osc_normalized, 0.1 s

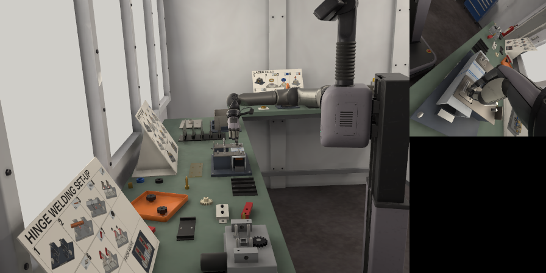R 490 -197 940, 1 0 -100, -16 99 0, 0, tips 13 28 104, 14 45 106, 5 37 59, -8 34 53. Base. Camera 148 1422 1403, 28 -93 -25, -96 -28 -5

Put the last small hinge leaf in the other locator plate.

[0.000, -0.001, 0.011, 0.000, 0.000, 0.000, 1.00, 0.000, 0.000, 0.000, 0.000, 0.000, 0.000, 0.000, 0.000, 0.000, 0.000, 0.000, 0.000, 0.000, 0.000, 0.000]
